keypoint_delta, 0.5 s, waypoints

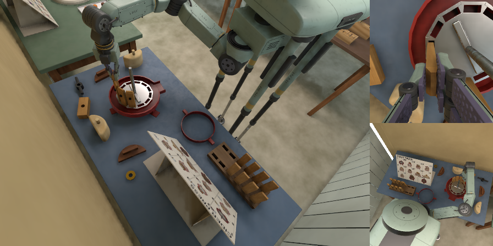R -241 636 594, 0 100 0, 100 0 -1, 11. Base. Camera 840, 10 86 50, 99 -12 0

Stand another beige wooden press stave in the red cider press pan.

R501513501511500500489500500 B500500500
